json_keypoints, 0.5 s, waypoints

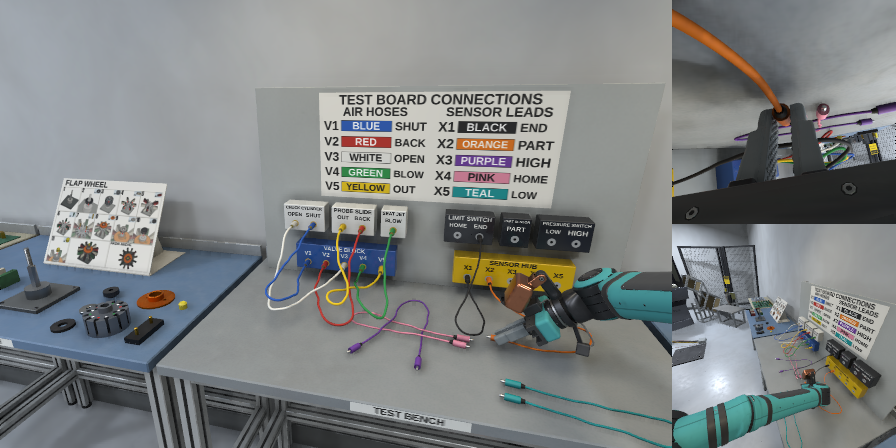R 681 217 27, 21 73 -65, -96 28 0, 12. Base. Camera -131 469 563, 94 14 -33, 14 -99 -1
{"arm": {"points": [655.1, 129.1, 104.7, 696.3, 212.5, 27.2, 665.2, 221.5, 27.1]}, "base": [0.0, 0.0, 0.000]}

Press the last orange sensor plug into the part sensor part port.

{"arm": {"points": [649.7, 113.7, 181.6, 725.5, 166.0, 103.9, 712.4, 181.2, 104.0]}}
